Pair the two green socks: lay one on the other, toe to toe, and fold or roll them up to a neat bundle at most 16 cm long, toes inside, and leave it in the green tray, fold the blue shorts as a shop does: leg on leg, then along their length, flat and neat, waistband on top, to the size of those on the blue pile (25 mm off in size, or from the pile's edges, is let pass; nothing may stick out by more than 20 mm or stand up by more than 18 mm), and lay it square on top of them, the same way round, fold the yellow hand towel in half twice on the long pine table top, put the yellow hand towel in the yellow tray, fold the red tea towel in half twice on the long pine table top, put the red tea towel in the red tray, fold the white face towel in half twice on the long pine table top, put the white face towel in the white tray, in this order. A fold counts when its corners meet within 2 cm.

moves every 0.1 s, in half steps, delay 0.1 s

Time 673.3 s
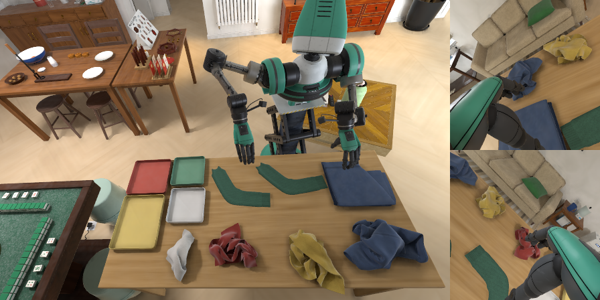C552 R508687398500600500518500402096t515488623i521606624m504606625r487607622l472604602e475640501 L609706396500600500482500598096t515512623i521394624m504394625r487393622l472396602e652714462

hold
B500498499
B499492496
B498484493
B497476489
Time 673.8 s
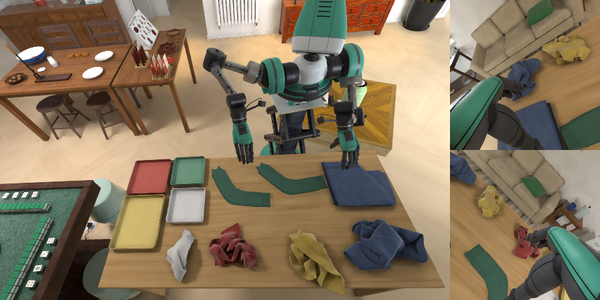C552 R506687398500600500517500402096t515488623i521606624m504606625r487607622l472604602e474640502 L607706395499600500483500598096t515512623i521394624m504394625r487393622l472396602e651714461

B496468485
B496462483
B495457481
B494454479
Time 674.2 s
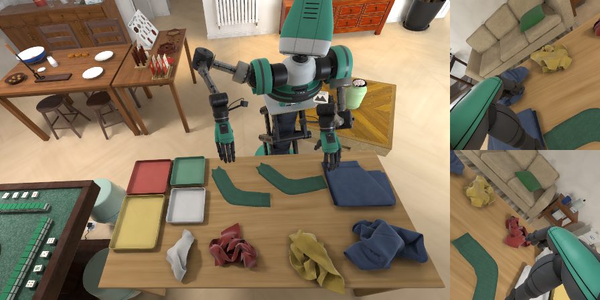C552 R486687401500600500513500401096t515488623i521606624m504606625r487607622l472604602e460640506 L586706394500600500487500599096t515512623i521394624m504394625r487393622l472396602e636714458

B494452477
B494451477
B494451477
B494453478
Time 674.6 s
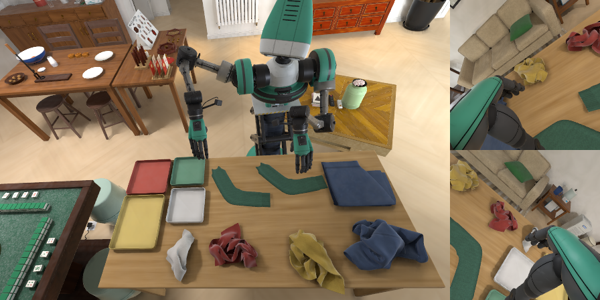C552 R457687408500600500506500400096t515488623i521606624m504606625r487607622l472604602e439640514 L557706394500600500494500600096t515512623i521394624m504394625r487393622l472396602e611714455

B495456480
B496461483
R504498500 B496468485
B497475488
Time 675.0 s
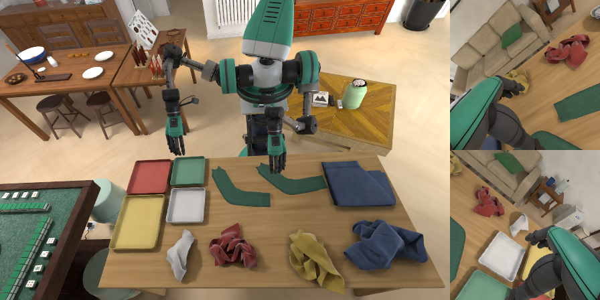C552 R433687415500600500501500400096t515488623i521606624m504606625r487607622l472604602e420640522 L532706395500600500499500600096t515512623i521394624m504394625r487393622l472396602e588714453

B498483492
B499491496
hold
hold
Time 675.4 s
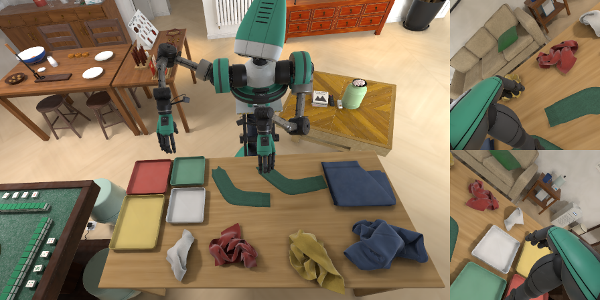C552 R424687418500600500499500400096t515488623i521606624m504606625r487607622l472604602e413640526 L523706396500600500501500600096t515512623i521394624m504394625r487393622l472396602e579714453

hold
hold
hold
hold
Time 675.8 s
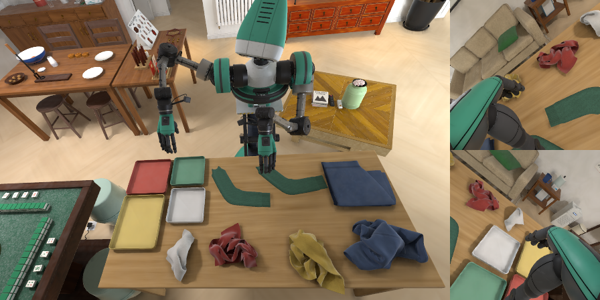C552 R425687418500600500499500400096t515488623i521606624m504606625r487607622l472604602e413640526 L524706396500600500501500600096t515512623i521394624m504394625r487393622l472396602e579714452

Re490522497
Re482540496
Re481546494
Re485544493
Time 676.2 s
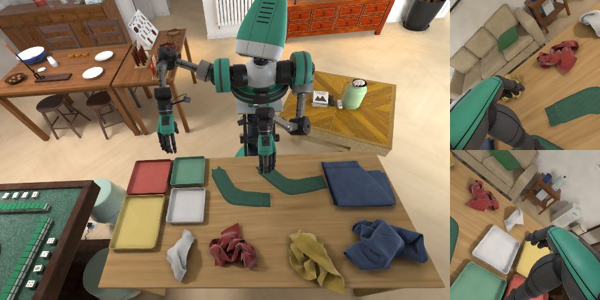C552 R425687418500600500499500400096t515488623i521606624m504606625r487607622l472604602e411644526 L524706396500600500501500600096t515512623i521394624m504394625r487393622l472396602e579714453

R504502500t500504501i500496501m500496500r500496500l500497502e486538492 L503500501t500496501i500504501m500504500r500505500l500503502
R513500501500498500500t500510501i500490501m500490500r500490500l500493504 L509498501500504500500t500490501i500510501m500510500r500510500l500507504e515498499
R532500505500496500500t500511501i500488501m500488500r500488500l500491504 L520498501500508500500t500489501i500512501m500512500r500512500l500509504e533498496
R554506508500492500500t500512500i500488500m500488500r500488500l501491504 L537502503500514500500t500488500i500512500m500512500r500512500l501509504e554502495
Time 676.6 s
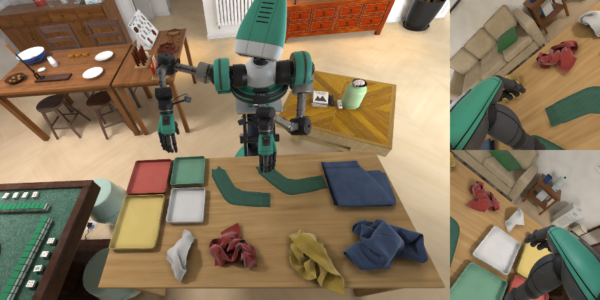C552 R427687418500600500499500400089t515495624i521598626m504600625r488600622l472600605e408651524 L525706396500600500503500600090t515505624i521402626m504400625r488400622l472400605e580714452

R576508508500488500500t500512500i500489500m500488500r500488500l501492503 L551502505500522500500t500488500i500511500m500512500r500512500l501508503e571500497
R593512508500486500500t500512500i500489500m500488500r500488500l500491502 L561504503500528500500t500488500i500511500m500512500r500512500l500509502e591496502
R602518509500484500500t500513500i500488500m500488500r500488500l500490502 L566506505500530500500t500487500i500512500m500512500r500512500l500510502e595496509
R605522512500484500500t500503500i500499500m500499500r500495500 L567510507501530502500t500497500i500501500m500501500r500505500e584504520
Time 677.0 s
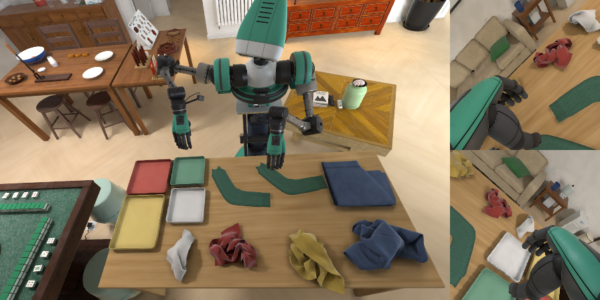C552 R444689420500600500508500400061t515509624i521584626m504585625r488585622l473588609e408652522 L536706397500600499520501598061t515491624i521416626m504415625r488415622l473412609e595713452

R601524513500484500500t501515498i500494499m500497499r500495500l500494500 L565514508501530502500t501485499i500506500m500503500r500505500l500506500
R599528512500484500500t500501500i500497500m500496500r500497500l500497500 L562514507500528500500t500499500i500503500m500504500r500503500l500503500
R595532509500484500500t500503500i500495500m500495500r500496500l500496500 L560518505502528499500t500497500i500505500m500505500r500504500l500504500
R593534508502484499500m500496501 L560522505502528499500t499501500i500501500m500502500r500502500l500502500
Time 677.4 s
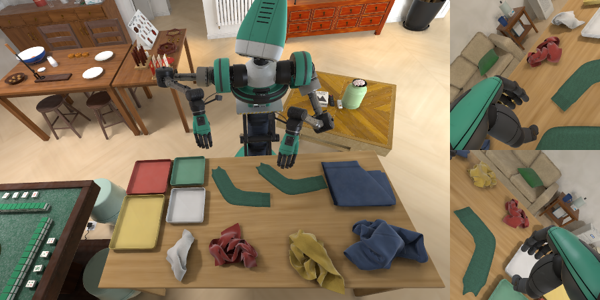C552 R465695422499600500520500402045t515518624i521578625m504579625r488579622l472581609e405662511 L549709399500600499541501591046t516482624i521422626m504421625r488422622l472419609e611715457

R588536508502484499500t500513498i500494499m500498499 L560522505500528500500t501484497i500508499m500503499
R586540508500484500500t499500500i500499500m500499500 L560524505500528500500t499500500i500501500m500501500
R584544507500484500500t500499500m500499500e530562438 L557526504500528500500t500503500m500502500
R579546507500486500500e532554443 L555530503500526500500
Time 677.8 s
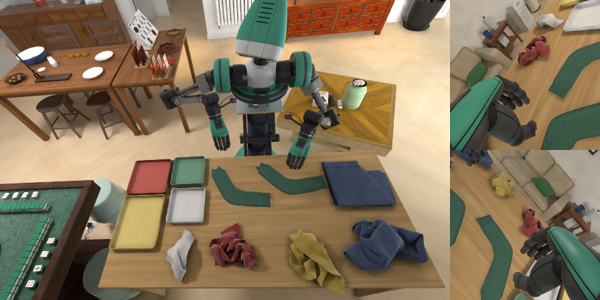C552 R484704424500600500531500405038t515522624i521574625m504577625r488577622l472579609e409684493 L562714400500600499559500581037t515476623i521426625m504423625r488423622l472421609e621718465

R575546506500486500500 L551530505500526500500
R573550507500486500500i500501500 L549534505503526501500
R569550506499486498500 L550534503500524500500
R565554508499486498500 L550538503500524500500
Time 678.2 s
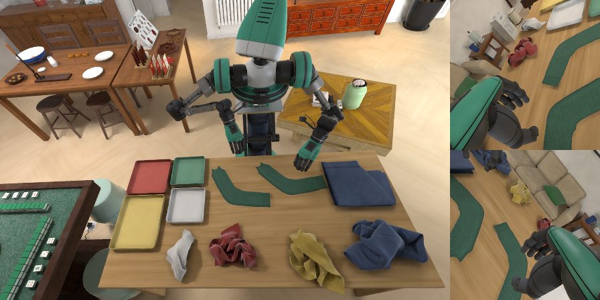C552 R500714425500600500541500409043t515518624i521576625m504576625r488577622l472579609e416695481 L573721400500600500574500568044t515483624i521424626m504424625r488423622l472421609e629718473

R562554507498486501500 L546538504500524500500
R560556505498486501500 L544538503502524499500
R557556504499486498500 L544540503500524500500
R555558503499488498500 L542542504500524500500
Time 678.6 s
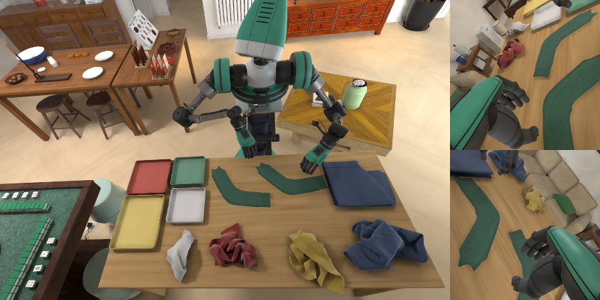C552 R513726426500600500550500414043t515518624i521576625m504576625r488577622l472579609e424704476 L583730401500600500585500553044t515483624i521424626m504424625r488423622l472421609e634718479

R550558503500488500500 L542544504500524500500
R548558503500488500500 L539544502500524500500
R546560502500488500500 L539548501500522500500
R542562504499488498500 L537552501502522499500
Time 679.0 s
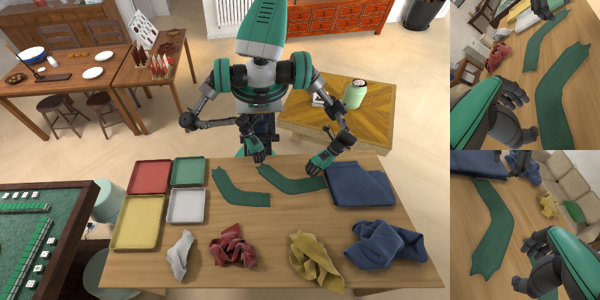C552 R524738426500600500558500419043t515518624i521576625m504576625r488577622l472579609e431711473 L591739401499600500593501537044t515483624i521424626m504424625r488423622l472421609e636718483

R537568503499488498500 L533558503502522499500
R534576500499488498500 L531572503499520498500
R529578498498490501500 L527580503499518498500
R522572500498492501500 L522574502500516500500
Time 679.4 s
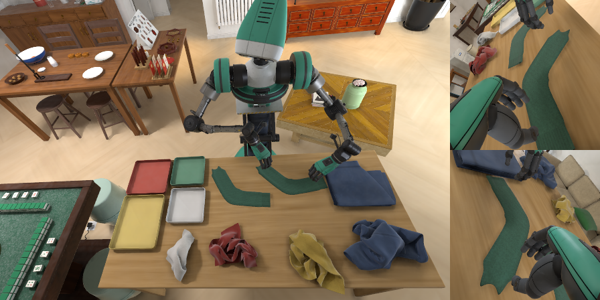C552 R532754427500600500565500424043t515518624i521576625m504576625r488577622l472579609e436717474 L599753402500600500597500523044t515483624i521424626m504424625r488423622l472421609e637719484

R515558501499494498500e508510505 L517558500500512500500
R511540500499496498500 L511540500500508500500
R504522499 L504522500
R500508500500498500500
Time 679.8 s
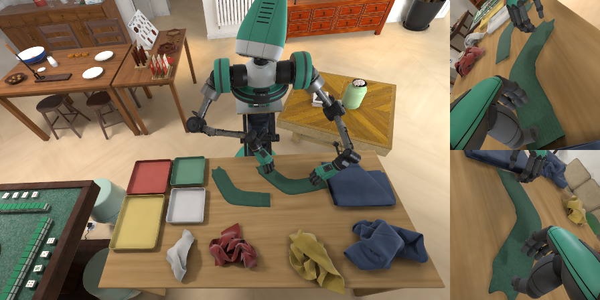C552 R535765426500600500568500427043t515518624i521576625m504576625r488577622l472579609e439720475 L602765402499600500599501515044t515483624i521424626m504424625r488423622l472421609e635720484

R500500500 L501502502
hold
hold
R500502500 L500502500
R500504500 L500504500
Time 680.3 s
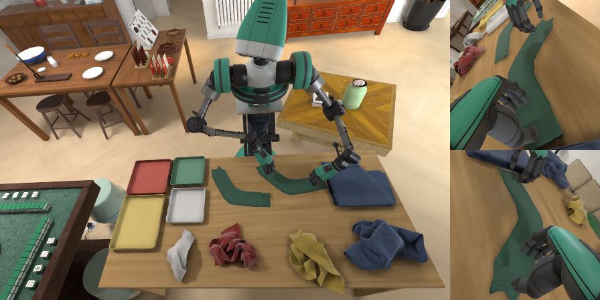C552 R535765426500600500569500427043t515518624i521576625m504576625r488577622l472579609e439721476 L602765402499600500599501515044t515483624i521424626m504424625r488423622l472421609e635721484

R500508500 L498508501499502498500
R500512500 L498512501
R500518500501500502500 L500518500
R500520500 L500522500
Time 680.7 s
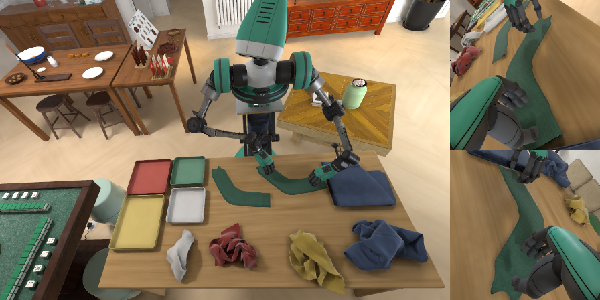C552 R535768426500600500569500427043t515518624i521576625m504576625r488577622l472579609e439721476 L602768402500600500599500514044t515483624i521424626m504424625r488423622l472421609e634721484

R500520500503500501500 L500520500499500498500
R500516500 L500516500
R500512500 L500510500
L500506500
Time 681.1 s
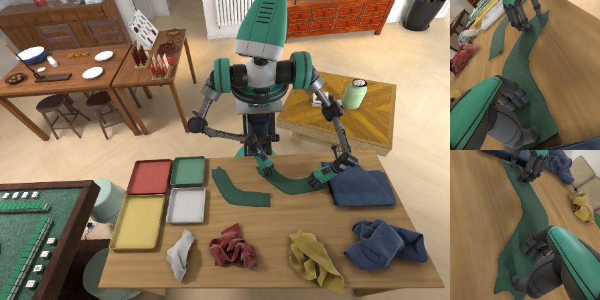C552 R535771426499600501569501427043t515518624i521576625m504576625r488577622l472579609e440722476 L602772402501600500599499514044t515483624i521424626m504424625r488423622l472421609e633722484

R498506501 L500504500502498499500
hold
Rm500501500 Li500499500
L500504500
Rt500502500i500498500m500498500r500497500l500498500 Lt500498500i500503500m500502500r500503500l500502500
Rt500504500i500495500m500496500r500495500l500496500 Lt500496500i500505500m500505500r500505500l500505500
Rr500495500 Lr500505500
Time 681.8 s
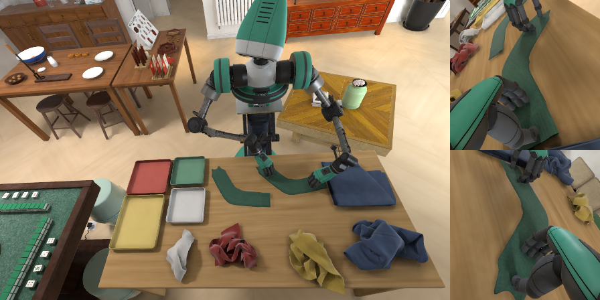C552 R535772426500600501569501427043t515518624i521576625m504576625r488576622l472579609e440722477 L602772402501600500599499515044t515483624i521425625m504424625r488423622l472421609e633722484

Rt500504500m500496500r500495500l500496500 Lt500496500i500505500m500505500r500505500l500505500
Rt500504500i500495500m500496500r500495500l500496500 Lt500497500i500505500m500505500r500505500l500505500
Rm500496500r500495500l500496500 Lt500497500i500505500r500505500l500505500
Rt500503500i500495500m500496500r500495500l500495500 Lt500497500i500505500m500505500r500505500l500505500
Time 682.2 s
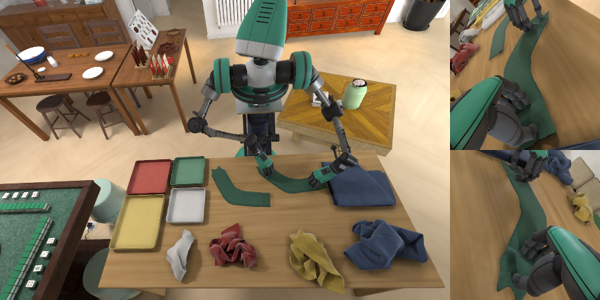C552 R535772426500600501569501427034t515522624i521572625m504572625r488570622l472573609e440722477 L602772402501600500599499515034t515478624i521429625m504430625r488430622l472428609e633722484

Rt500503500i500495500m500496500r500495500l500495500 Lt500496500i500505500m500505500r500505500l500505500
Rt500504500i500495500m500496500r500495500l500495500 Li500505500m500505500r500505500l500505500
Ri500495500m500496500r500495500l500494500 Lt500496500i500505500m500505500r500505500l500505500
Rt500504500i500495500m500496500r500495500l500494500 Lt500496500i500506500m500505500r500505500l500505500
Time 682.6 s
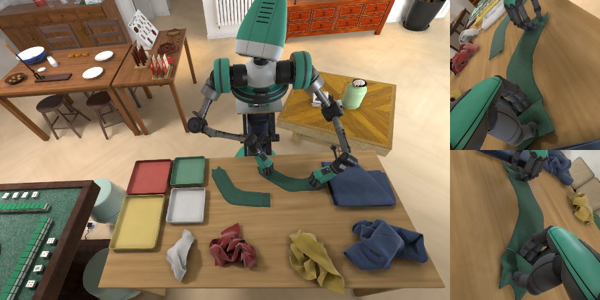C552 R535772426500600501569501427027t515526624i521567625m504567625r488564622l472568609e440722477 L602772402501600500599499515025t515475624i521435626m504435625r488436622l472434609e633722484

Rt500504500i500495500m500496500r500495500l500494500 Lt500496500i500506500m500505500r500505500l500506500
Rt500504500i500494500m500495500r500495500l500494500 Lt500496500i500506500m500505500r500505500l500506500
Rt500504500i500494500m500496500r500494500l500494500 Lt500496500i500507500m500505500r500505500l500506500
Rt500504500i500493499m500495500r500494500l500494500 Lt500496500i500507499m500506499r500505500l501506500
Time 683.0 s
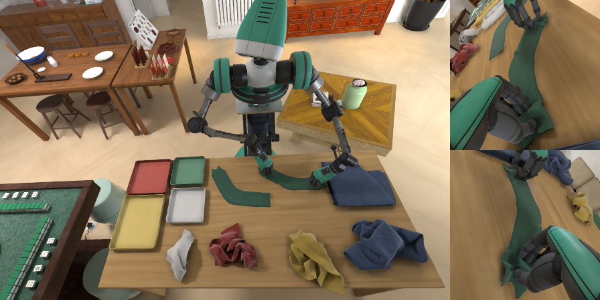C552 R535771426500600501569501427018t515530624i521563626m504563625r488558622l472560610e440722477 L602771402501600500599499515016t515471624i521440626m504440626r488442622l472441609e633722484

Rt499504500i500492499m500495500r500494500l500494500 Lt500496500i500508499m500506499r500505500l501506500
Rt499505500i500498499m500495500r500494500l501494500 Lt500495500i500508499m500506500r500505500l500506500
Rt500505500m500495500r500495500l501494500 Lt499495500r500506500l500505500
Rt500505500m500495500 Lt499495500i500501499m500505500r500505500
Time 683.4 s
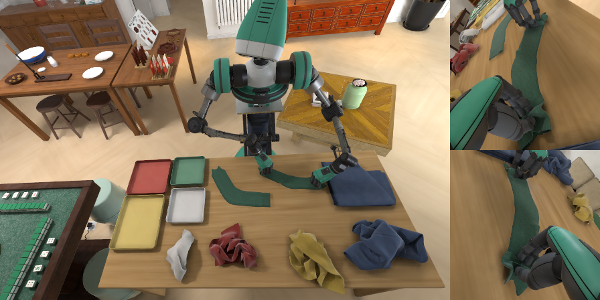C552 R535771426500600501569501427009t515534624i521558626m504557625r488551622l472553610e440722477 L602771402501600500599499515005t516466624i521446626m504446625r488448622l472448610e633722484

Rt500505500m500495500 Lt500495500m500506500
Rt500506500m500494500 Lt500494500
R498506501t500507499m500499499 Li500499499m500501499
Rt500508499 Lt500492498i500507498m500503498
